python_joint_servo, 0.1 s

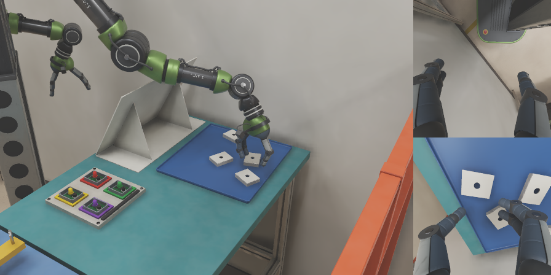R joints 21 29 49 -31 -51 -125, 615 -476 929, -1 2 -100, -47 88 2, 58, tips 0 -39 145, 12 37 147, -12 37 146. L joints -4 -49 124 0 -108 -1, 100 219 945, 12 -1 -99, -99 9 -12, 126, tips 0 75 145, 12 -74 147, -12 -74 147. Torso joints 832. Base. Camera 74 -1545 1695, 29 81 -50, 94 -33 1
right.servo_j([0.374, 0.498, 0.864, -0.546, -0.892, -2.183])
right.gripper.move(0.058)
right.move_thumb(0.000, -0.039, 0.145)
right.move_index(0.012, 0.037, 0.147)
right.move_middle(-0.012, 0.037, 0.146)
left.servo_j([-0.076, -0.858, 2.168, -0.006, -1.885, -0.012])
left.gripper.move(0.126)
left.move_thumb(0.000, 0.075, 0.145)
left.move_index(0.012, -0.074, 0.147)
left.move_middle(-0.012, -0.074, 0.147)
torso.move(0.832)
base.move(0.000, 0.000, 0.000)

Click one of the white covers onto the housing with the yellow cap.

right.servo_j([0.318, 0.475, 0.870, -0.422, -0.754, -2.457])
right.move_thumb(0.000, -0.038, 0.145)
